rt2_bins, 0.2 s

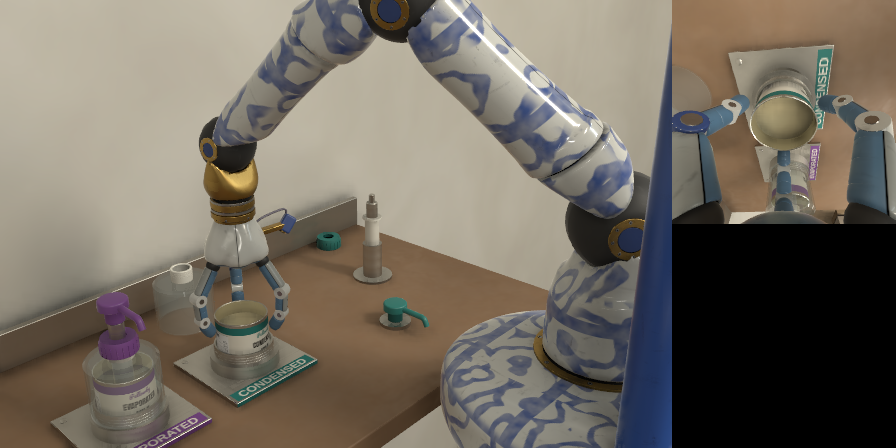R 503 197 85, 0 1 -100, -84 55 0, 87, tips 0 -52 146, 44 26 146, -44 25 146. Base. Camera -289 762 615, 67 -64 -38, -70 -72 -3

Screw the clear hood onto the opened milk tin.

0 141 126 148 128 128 135 54 128 123 128 132 131 128 124 131 128 128 128 128
